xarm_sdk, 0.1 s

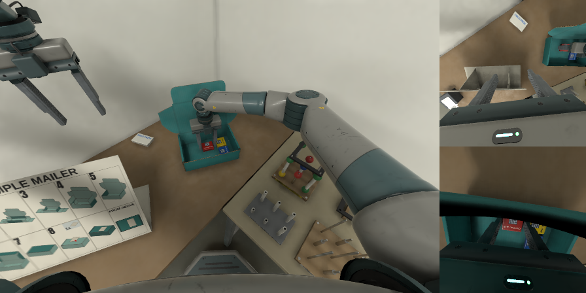R 648 41 20, 0 0 -100, 25 -97 0, 62. L 488 359 352, 0 0 -100, 40 -92 0, 84. Base. Head -2 50. Camera 133 0 627, 64 -2 -77, -4 -100 0
right.set_servo_cartesian([648.4, 41.3, 19.8, -180.0, 0.0, 14.4])
right.set_gripper_position(412)
left.set_servo_cartesian([487.7, 359.2, 352.2, 179.9, -0.1, 23.6])
left.set_gripper_position(558)
base.move(0.0, 0.0, 0.0)
head.move(-2.0, 50.0)

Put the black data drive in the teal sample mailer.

right.set_servo_cartesian([648.4, 39.7, 43.8, -179.9, 0.0, 14.4])
right.set_gripper_position(466)
